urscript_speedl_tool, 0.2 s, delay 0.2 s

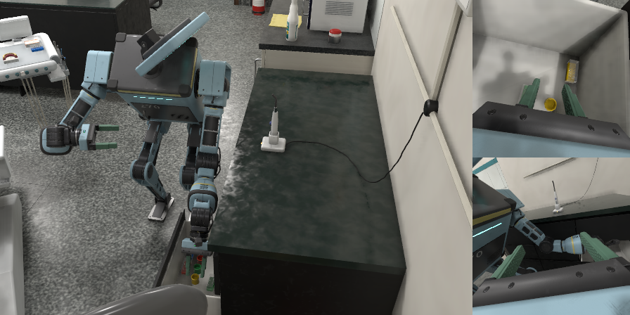R -453 939 1431, 99 7 14, 14 -1 -99, 110. L -151 1341 1122, -10 81 -57, -98 1 18, 44. Camera 1432, 0 59 81, 100 0 0

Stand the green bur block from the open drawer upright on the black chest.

speedl(in_tool([0.000, 0.000, 0.000, 0.00, 0.00, 0.00]), a=5) # right
rq_move(0) # right
speedl(in_tool([-0.054, -0.092, 0.036, 0.19, 0.01, -0.29]), a=5) # left
rq_move(152) # left
